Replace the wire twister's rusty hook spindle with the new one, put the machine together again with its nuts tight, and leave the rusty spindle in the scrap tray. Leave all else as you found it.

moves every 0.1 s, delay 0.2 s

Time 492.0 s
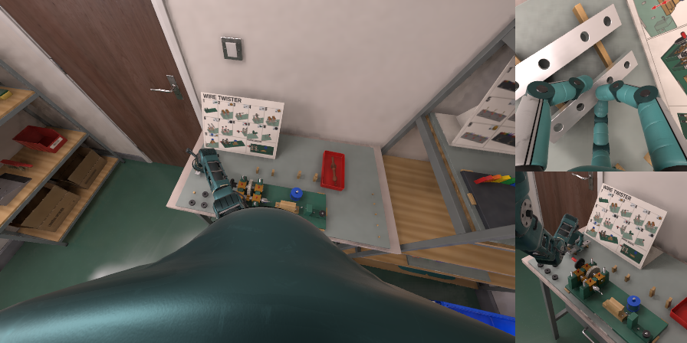C560 R437698378509584553592473527011t500480652i501501644m483510651e478633294

R500495500m515491492
R500494500
R500493500
R500492500
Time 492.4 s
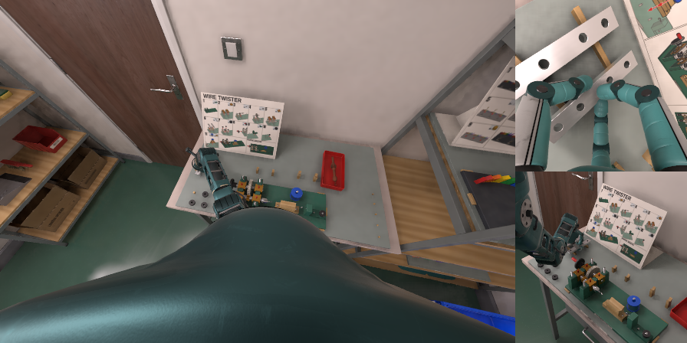C560 R437697378509584553592473527012t500479652i503502645m483510652e478633294

R500493500
R500495500
R500497500t500512495i501501501m514491493
hold
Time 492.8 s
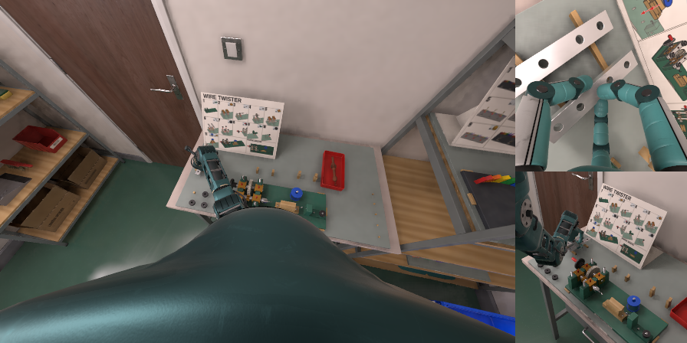C560 R437694378509584554592473527013t500479652i503502645m483510652e479634294

hold
hold
R501493500t500510496i502501501m513492494
R502486499m512492494
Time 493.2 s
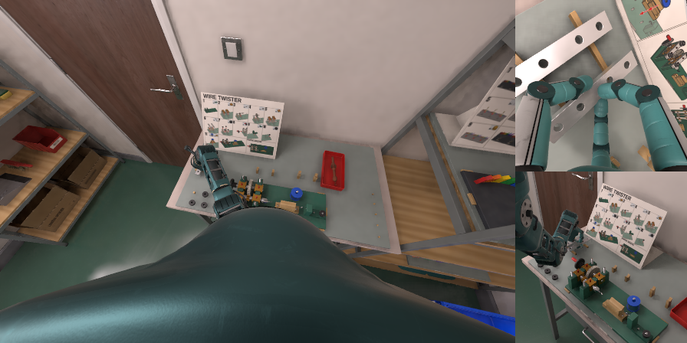C560 R437693378509584553592473527013t500480652i504502646m483510652e479634294

R504480498t500509496i502501501m512492494
R506475496i502501501m511492494
R509472492500501500500
R512472489t500510496m512492494
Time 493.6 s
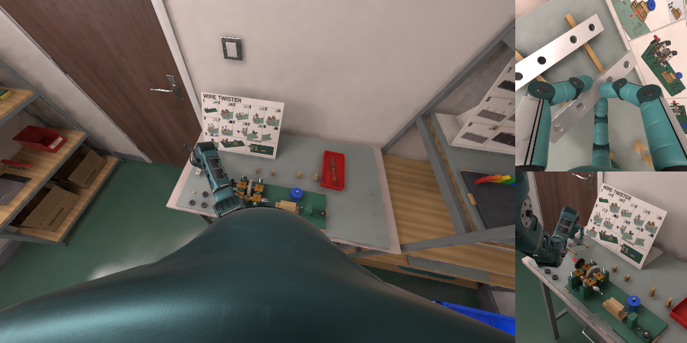C560 R438687378509584554592473527015t500479652i506503646m483510652e479634293

R516475485i499500500m512492494
R520478483501500501500t500511495i499499499m513491493
R523483481
R525486480500501500500t500510496m512492494
